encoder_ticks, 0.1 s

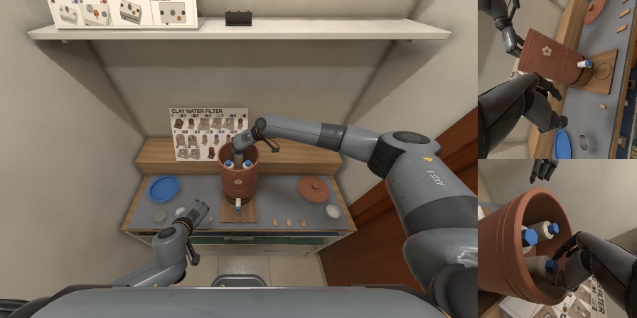R joints 69 43 -78 82 113 -35 -87, 642 2 334, 46 20 -86, -36 93 3, 13, tips 13 26 123, 25 66 124, 6 45 64, -14 43 56. L joints -17 54 -52 130 -34 -52 41, 365 164 253, 34 30 -89, -81 58 -11, 20, tips 17 -21 124, 26 -72 125, 6 -44 74, -13 -40 66. Torso joints 927. Base. Head 0 50. Camera 127 -1 878, 64 0 -77, 0 -100 0
2834,2533,1163,2984,3332,1646,1063,13,13,26,123,25,66,124,6,45,64,-14,43,56,1858,2667,1453,3527,1657,1461,2512,20,17,-21,124,26,-72,125,6,-44,74,-13,-40,66,927,0,0,2048,2048,2617

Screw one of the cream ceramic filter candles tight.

2818,2516,1201,2949,3363,1583,980,13,13,25,123,25,65,124,6,45,64,-14,43,57,1858,2667,1453,3528,1656,1460,2511,20,17,-21,124,26,-72,125,6,-44,74,-13,-41,66,927,0,0,2048,2050,2617
